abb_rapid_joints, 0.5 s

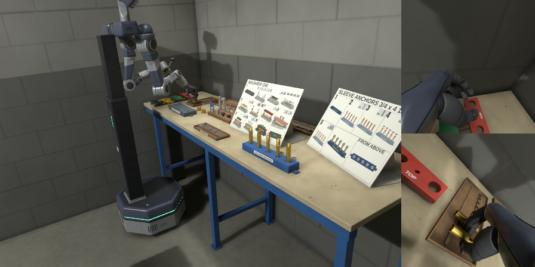R joints -30 17 -16 77 153 72 -134, 468 24 43, 0 -12 -99, 100 1 0, 15, tips 15 31 124, 24 60 125, 7 61 125, -10 42 56, -22 41 51. L joints 4 -5 -12 110 133 73 -64, 470 299 169, 71 3 -71, 5 -100 0, 26, tips 15 -26 125, 24 -68 125, 6 -67 125, -10 -40 66, -21 -39 59. Torso joints 745. Base. Camera -498 -1979 595, 42 83 -35, 88 -48 -8
T_ROB_R: MoveAbsJ [-29.7,17.0,-15.9,77.1,153.3,71.7,-133.6], vmax, fine, tool0;
T_ROB_R: g_MoveTo 14.7;
T_ROB_R: Set_thumb [15.2,30.8,123.8];
T_ROB_R: Set_index [24.0,60.3,125.3];
T_ROB_R: Set_middle [6.8,60.7,125.2];
T_ROB_R: Set_ring [-9.7,42.4,56.2];
T_ROB_R: Set_little [-21.7,41.2,51.3];
T_ROB_L: MoveAbsJ [4.5,-4.8,-11.6,110.1,133.1,73.1,-63.7], vmax, fine, tool0;
T_ROB_L: g_MoveTo 26.3;
T_ROB_L: Set_thumb [15.5,-26.1,124.8];
T_ROB_L: Set_index [24.0,-67.6,125.4];
T_ROB_L: Set_middle [6.2,-67.3,125.4];
T_ROB_L: Set_ring [-10.3,-39.9,66.0];
T_ROB_L: Set_little [-21.4,-39.2,59.4];
Set_torso [744.7];
Set_base [0.0,0.0,0.0];

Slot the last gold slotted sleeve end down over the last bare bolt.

T_ROB_R: MoveAbsJ [-29.8,17.6,-15.8,79.7,153.8,74.6,-135.1], vmax, fine, tool0;
T_ROB_R: g_MoveTo 0.2;
T_ROB_R: Set_thumb [15.9,38.4,121.6];
T_ROB_R: Set_index [22.9,56.1,124.0];
T_ROB_R: Set_middle [6.1,57.5,123.4];
T_ROB_R: Set_ring [-9.9,41.8,56.3];
T_ROB_R: Set_little [-21.0,40.3,52.1];
T_ROB_L: g_MoveTo 26.2;
T_ROB_L: Set_thumb [15.4,-26.1,124.8];
T_ROB_L: Set_index [24.0,-67.0,125.5];
T_ROB_L: Set_middle [6.2,-67.2,125.5];
T_ROB_L: Set_ring [-10.3,-40.1,65.5];
T_ROB_L: Set_little [-21.1,-38.4,58.7];
Set_base [-0.1,-0.1,0.0];
